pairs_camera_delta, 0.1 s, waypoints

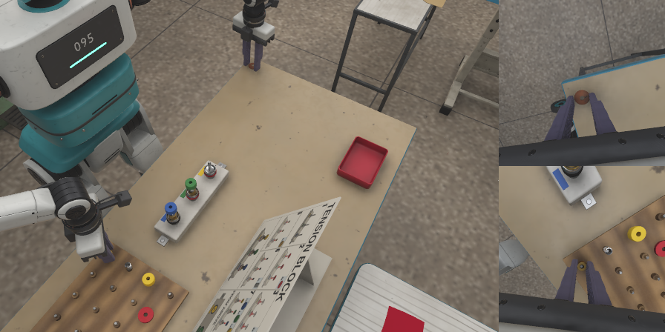R -331 203 927, -3 56 83, 31 79 -52, 18. L 9 -344 1338, -3 57 82, 80 51 -32, 32. Base. Camera 915, 3 -56 -83

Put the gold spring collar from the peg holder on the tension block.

R: position x=+0 y=+0 z=+0 rotation rx=-0.4 ry=+0.0 rz=+0.0 grip=-4 | L: position x=-12 y=-5 z=+4 rotation rx=+0.6 ry=-3.3 rz=-4.2 grip=+1 | base forward=-1 left=+0 turn_left=+0.0
